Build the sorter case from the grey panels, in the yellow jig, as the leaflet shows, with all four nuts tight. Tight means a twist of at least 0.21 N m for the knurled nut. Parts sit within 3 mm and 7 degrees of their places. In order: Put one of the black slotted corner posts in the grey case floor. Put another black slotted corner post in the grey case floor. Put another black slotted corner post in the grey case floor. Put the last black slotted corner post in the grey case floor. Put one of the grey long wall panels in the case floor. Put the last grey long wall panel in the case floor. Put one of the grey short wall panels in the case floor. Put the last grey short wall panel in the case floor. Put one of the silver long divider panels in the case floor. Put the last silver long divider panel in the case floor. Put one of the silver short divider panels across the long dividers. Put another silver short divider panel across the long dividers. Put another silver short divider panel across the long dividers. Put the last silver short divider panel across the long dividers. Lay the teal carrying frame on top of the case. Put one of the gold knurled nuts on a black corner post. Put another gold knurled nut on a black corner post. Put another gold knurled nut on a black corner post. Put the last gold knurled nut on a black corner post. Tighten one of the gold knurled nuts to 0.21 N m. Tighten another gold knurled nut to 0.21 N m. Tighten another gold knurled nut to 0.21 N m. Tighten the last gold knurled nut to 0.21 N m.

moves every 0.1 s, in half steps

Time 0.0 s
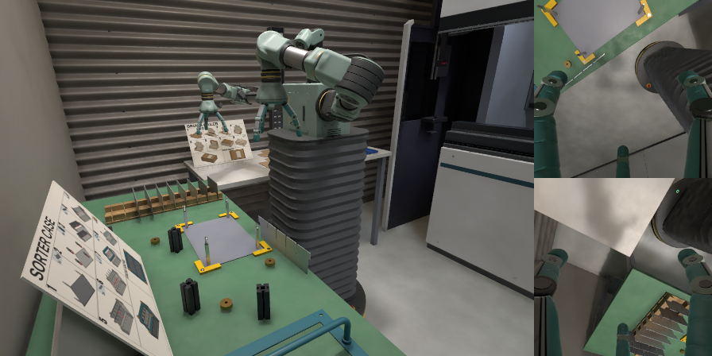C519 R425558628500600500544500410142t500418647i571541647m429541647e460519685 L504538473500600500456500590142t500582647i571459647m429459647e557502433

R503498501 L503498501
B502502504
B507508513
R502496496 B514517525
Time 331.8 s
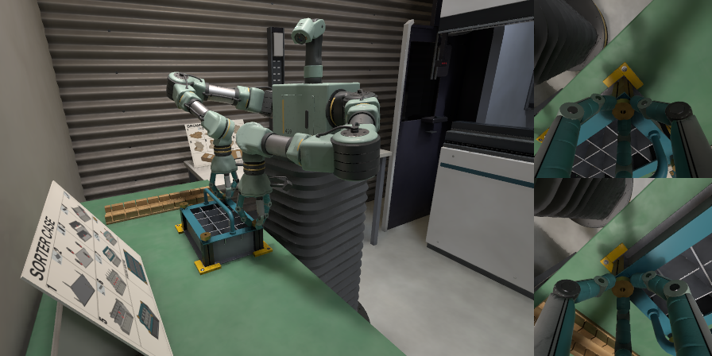C519 R462596491500600501427501432022t500481645i517509646m484510645e420503535 L491596438500600500522500402021t500519646i516491646m483492645e545535393

R502496503500642500500t500513494i482491491m515490492 L498498501500648500500
R502496503498642501500t500515493i480490489m517489490 L499498503500648500500
R503496505498642501500 L499498503500646500500t500485493i481513488m519507490
R503496505500644500500t500514493 L497498502501646502500
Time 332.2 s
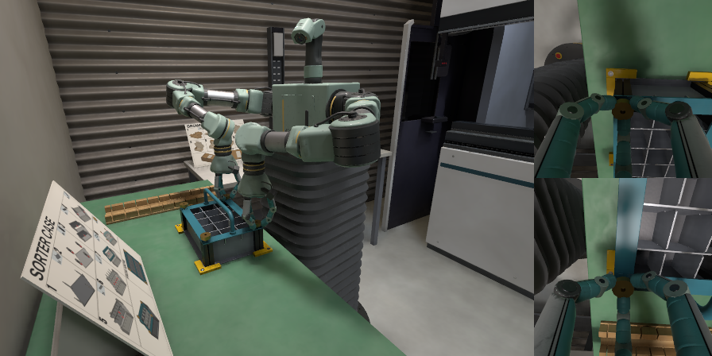C519 R463596490500600500400500504021t500482645i517510646m485510645e418510538 L491596438501600500443501418021t500518645i516491646m484492645e544528393

R502496503500644500500e493538511 L498498504501648502500
R502496503500644500500 L498498504501648502500
R502498503500642500500 L499498503498648501500
R502496503500642500500 L499498503498646501500
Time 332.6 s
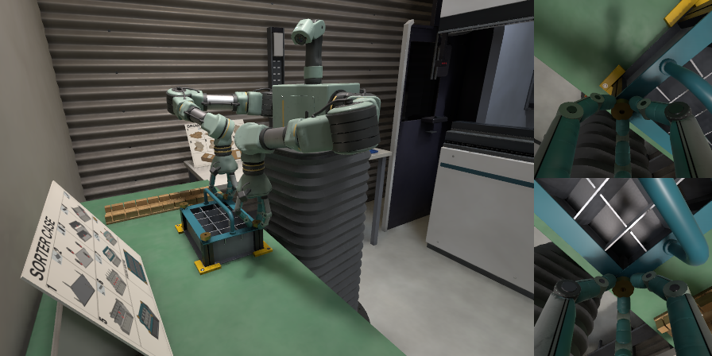C519 R463596490501600500434501575021t500482645i517510646m485510645e417516540 L491596438500600500401501486021t500517645i517491646m484490645e543522393

R502496503500644500500 L498498504500646500500
R502496503500644500500 L499498503500648500500e484458509
R502496503500644500500 L499498503501648502500
R504496502500642500500i481489489m515488490 L499498503501648502500
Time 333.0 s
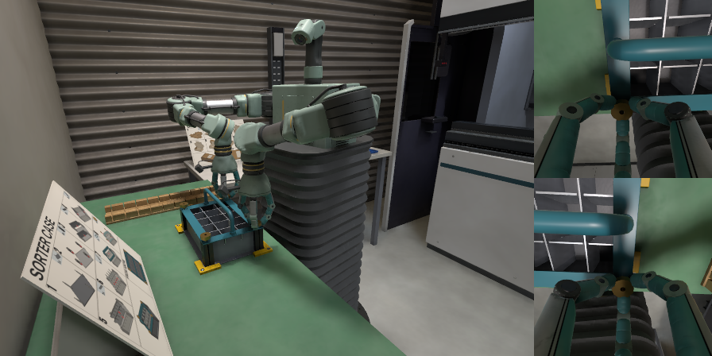C519 R462596490500600499508501600021t500482645i516509646m485510645e416524542 L491596438500600500423500564021t500517645i516491646m484490645e541515394

R504498502500642500500 L499498503500646500500t500487494i479514487m519510490
R504498502500642500500 L498496504500648500500
R503498501500644500500 L498496504500648500500
R503498501500644500500 L499496505500648500500
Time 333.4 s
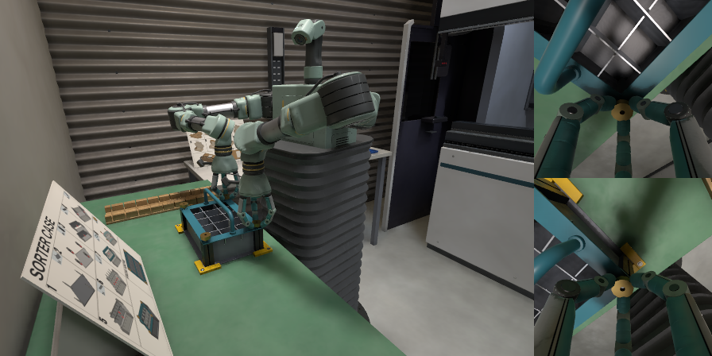C519 R462596490500600499577501563021t500481646i517509646m485509645e416531543 L491596438501600500494500600021t500517645i515490646m483491646e539510396

R503498501500644500500 L500496504501646502500i481515487m521509488
R503498501500642500500 L500496504501648502500
R503498501500642500500 L499496503500648500500
R501496502500642500500 L499496503500648500500
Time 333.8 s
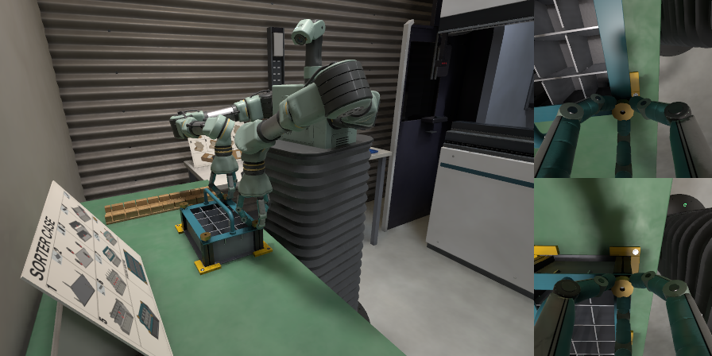C519 R462596490499600500599501489021t500481646i516509646m485509645e417540543 L491596438500600500569500572021t500518646i515491646m483492645e538505397

R501496502500642500500 L499496503500648500500e485468514
R501498502500642500500t500516492m515488490 L499496503500648500500t500486493m521507489
R501498502500620500500 L499496503500622500500
R501498502500578500500 L500496504500578500500
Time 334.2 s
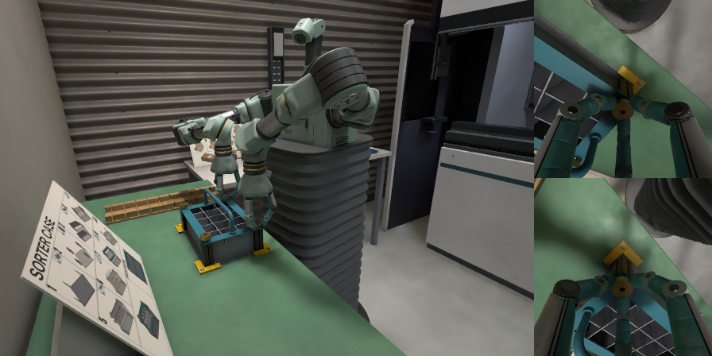C519 R462596490500600501566501424021t500481646i516509646m485509645e419547543 L491596437500600500600500504021t500518646i516492646m483492645e536500399

Rt500510496i488493494m508491495
hold
hold
Rt500511495
R502496503500498500500t500509496i491494495m507494496 Lt500489494i485510491m516506492
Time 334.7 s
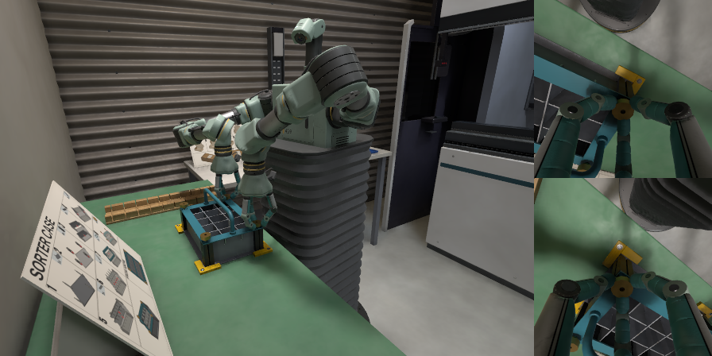C519 R462596490500600501558501418022t500480646i516509646m484508645e419549543 L491596437500600500600500494021t500518646i516492646m483491645e536499400

R502496503500488500500t500503499i497498499m503498499 L498496504500488500500t500496499i495504498m506502498
R500494504500472500500t500499500i501500500m499500500 L498494504500472500500t500501500i501500500m499500500
R500494504500436500500t500498500i502501500m498501500 L498494504500434500500t500502500i502499500m498499500
R500494504500402500500t500497500i503501500m498502500 L500494504500398500500t500502500i502498500m497498500
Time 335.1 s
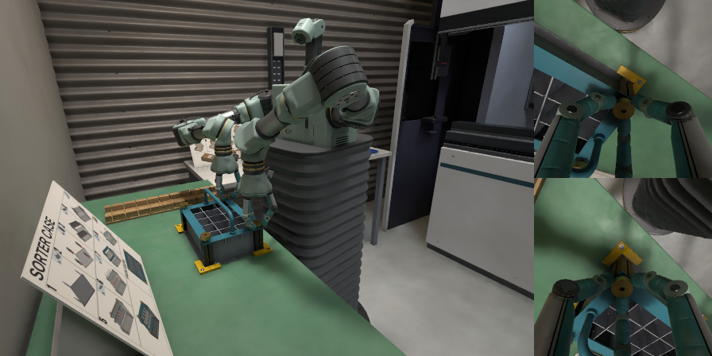C519 R462595490500600501569501427026t500479646i518510646m482509646e419547543 L490595438500600500600500508025t500522647i518492646m482491646e536499399

R502494503500376500500t500496500i503502500m497502500 L501496502500372500500t500503499i503497500m497498500
R501496502499366498500t500493500i507504500m493505500 L503496501500360500500t500507499i507495500m493495500
R501496502499362498500 L503498501498356501500t500507500
R503498501499360498500m496503500 L503498501498356501500i505496501m496497501
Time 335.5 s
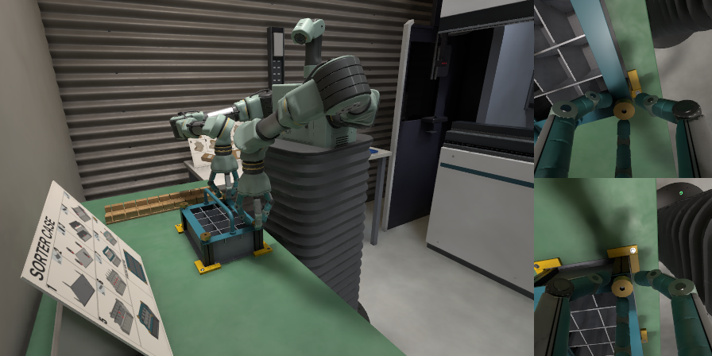C519 R462595490500600500600500490038t500472646i523513646m476513646e417539543 L490595438500600500568500573038t500528646i523488646m476487646e538504397

R501498502500360500500m498501501 L501498502498356501500e505526493
R502498503500360500500 L501498502500356500500
R501498502500360500500 L501498502500356500500
R501496502500360500500 L503498501500356500500m500499500
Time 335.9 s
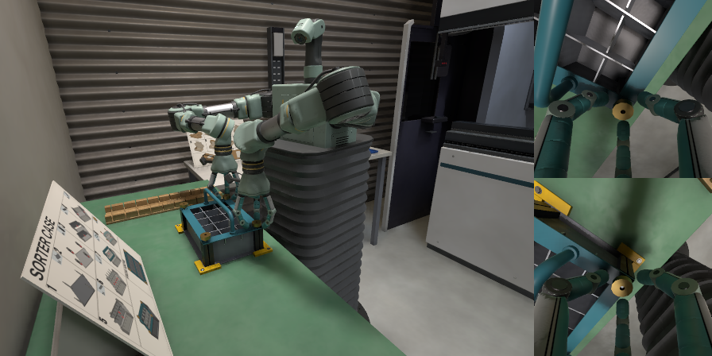C519 R462595490500600500577500564042t500471646i525514646m474514647e416531542 L491595438501600500494500600043t500529646i525485647m474486647e539508396

R502496499500360500500 L501498502498356501500
R501496502500360500500 L503498501498356501500
R501496502500360500500 L502498503500356500500
R501498502500360500500 L501498502500356500500
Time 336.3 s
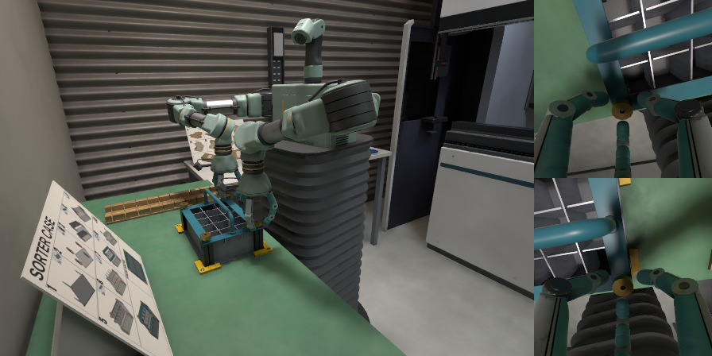C519 R462595489500600500509500600042t500471646i525514646m474514647e416523541 L491595438500600500424500565043t500529646i525485647m474485647e541514394

R501498502499360498500 L501498502500356500500
R501498502499360498500 L501498502498356501500
R501498502500360500500 L501498502498356501500
R503498501500360500500 L502498503500356500500
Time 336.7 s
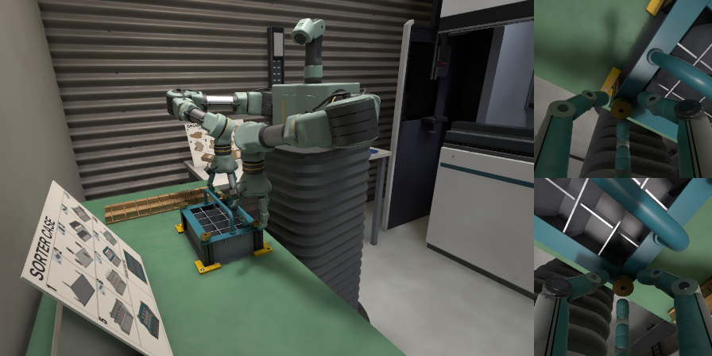C519 R463595490500600500436500577042t500471646i525514646m474514647e417516540 L490595438500600500401500490043t500529646i525485647m474485647e542520393

R503498501500360500500 L502498503500356500500
R501496502500360500500 L501498502500356500500
R501496502500360500500 L501498502500356500500
R502498503500360500500 L501498502500356500500e504534500
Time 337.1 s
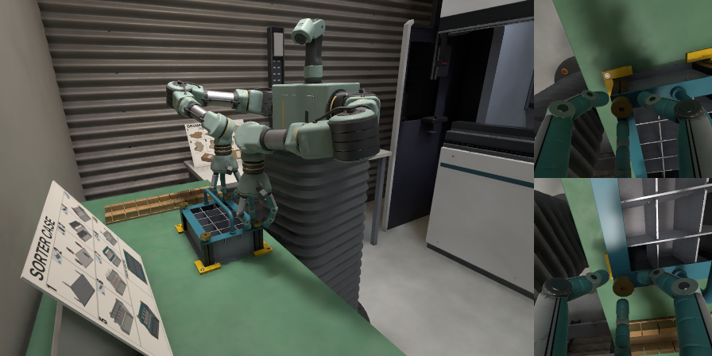C519 R463595490500600500400500509042t500471646i525514646m474514647e418510538 L490595438500600500439501421043t500529646i525485647m474485647e544527393

R502498503500360500500 L504498502500356500500
R502498503500360500500 L504498502500356500500
R501498502500360500500 L502498503499356498500
R501500502500360500500 L501498502499356498500
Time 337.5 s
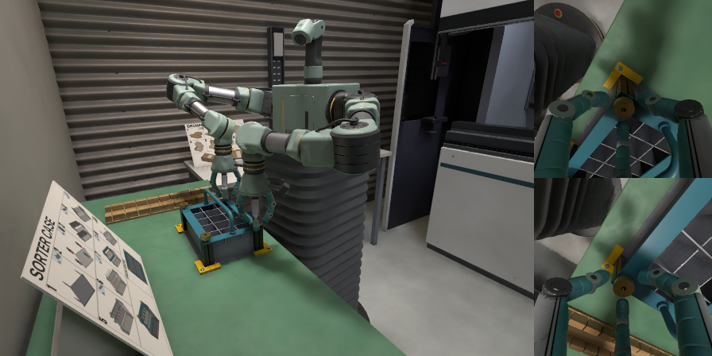C519 R463595491500600500424500435042t500471646i525514646m474514647e420504536 L491595438500600501515501401043t500529646i525485647m474485647e545533393

R501500502500360500500 L501500502500356500500
R501500502500368500500 L501500502500362500500
R501498502500404500500 L501500502500400500500
R501498502500446500500
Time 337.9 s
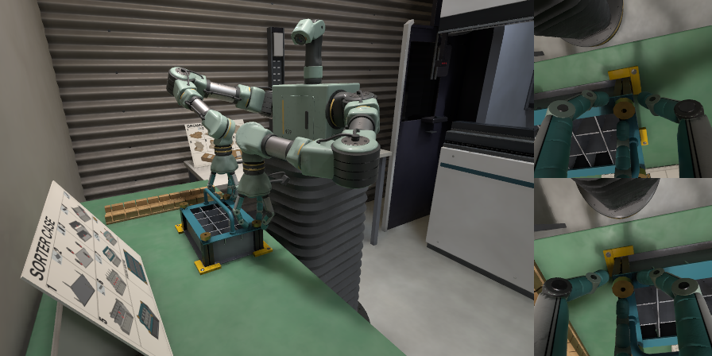C519 R462595491500600500486500401042t500471646i525514646m474514647e422499534 L490596438500600501579500438043t500529646i525485647m474485647e545540394

hold
hold
hold
hold
R499498503t500507500i494497500m507496500 Lt500492500i492505500m507505500
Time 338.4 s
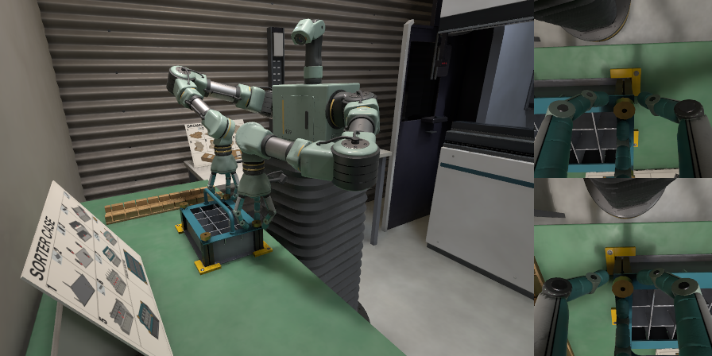C519 R462595491500600500495500400042t500471646i525514646m474514647e422498533 L490596438500600501584500445043t500529646i525485647m474485647e545541394

Rt500501500i498499500m503499499 Lt500497500i497502499m503502499
Rt500508497i489494496m512494495 Lt500492497i488507495m512507495
Rt500504500i497498500m504498500 Lt500484493i479512489m521512489
Rt500503501i498499501 Lt500479490i474515485m526515485
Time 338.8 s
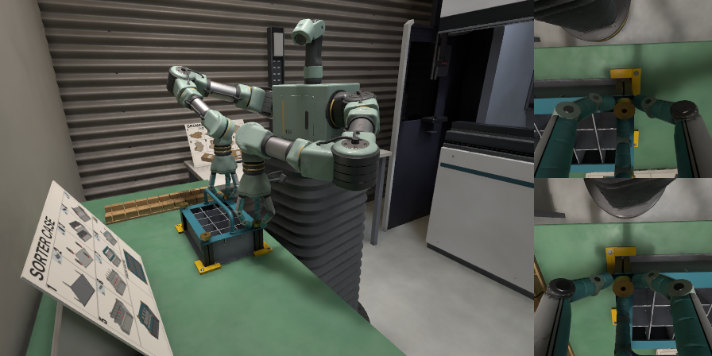C519 R462595491500600500495500400026t500478645i518511645m483510644e422498534 L490596438500600501584500445023t500522645i516491644m484491643e545541394

Rt500501502i504502502m495503503 Lt500501501i501499501m498499502
Rt500503501m496502501 Lt500494498i492504496m507504497
Rt500506498i492496497m508495497 Lt500490496i486507493m513507494
Rt500503500i497498500m504498500 Lm514508493
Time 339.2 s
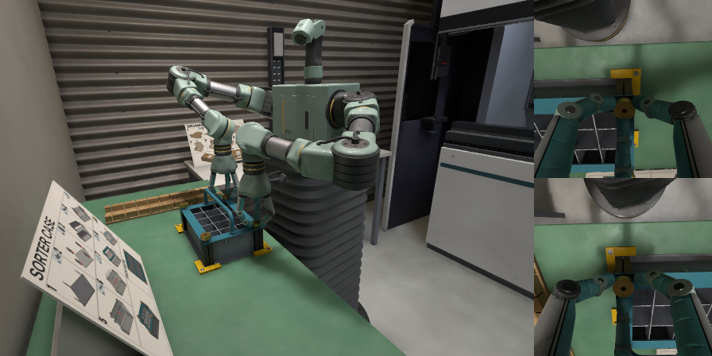C519 R462595491500600500495500400028t500480647i520512646m480511646e422498534 L490596438500600501584500445022t500521645i516491644m484491644e545541394

Rt500500499i496498500m504498500 Lt500488495i485508493m514508493
R501498502t500506498i495497498m504498498
Rt500514493i485491491m515491491 Li485508492
Rt500521489i476486484m523486484
Rt500520489m523486484
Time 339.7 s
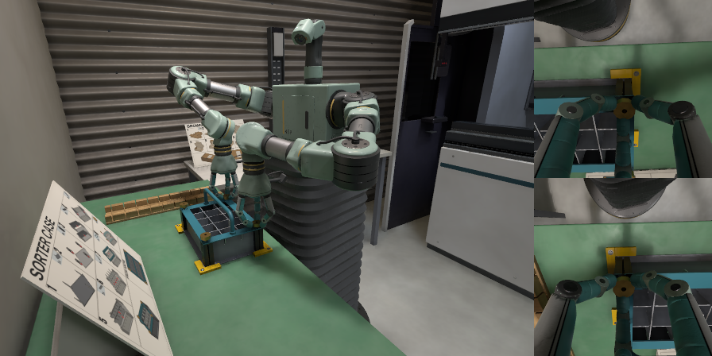C519 R462596491500600500495500400021t500482646i517509645m484509645e422498534 L490596438500600501584500445022t500521645i515492645m484491644e545541394

R501496502500506500500 L501498502500506500500t500486494i483509490m517509491
R501496502500544500500i477488486m522486485 L501498502500544500500t500484493i480510488m519511489
R501496502500588500500 L501498502500590500500t500482491i478512486m522512486
R502496503500622500500 L503498501498624501500t500488495i484508492m515509492
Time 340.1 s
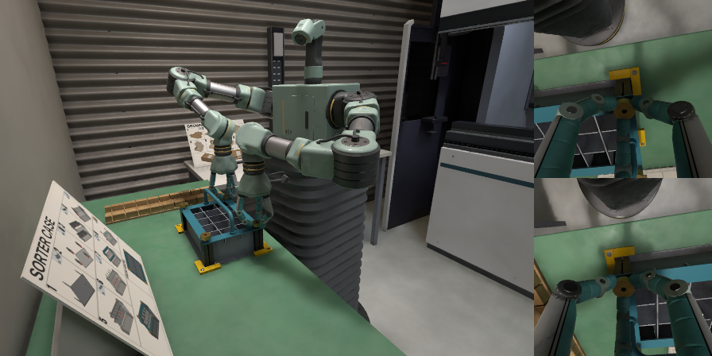C519 R462596491500600501476501403021t500483645i517508645m484509645e421500534 L491596438500600501572500430021t500520645i515492644m484491644e545539394

R502496503500636500500 L503498501498640501500i484508491m516509491
R502496503500640500500 L503498501500644500500t500486493i481509489m518510489
R502496503500642500500 L503498501500646500500t500484492i479511487m521512487
R501496502501644502500 L503498501500646500500t500483491i478512485m522513486
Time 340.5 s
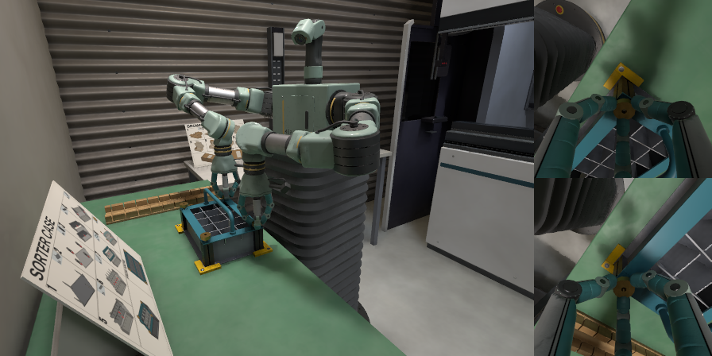C519 R463596491501600500415501447021t500483645i517508645m485510645e419506537 L491596438501600500501500400021t500520645i515491645m484491644e545532393

R502496503501644502500t500519490i476490485m522485485e491532508 L503498501500646500500i478512486
R502496503500644500500 L503498501500646500500
R502496503498644501500 L503498501500648500500
R502496503498644501500 L502498499500648500500
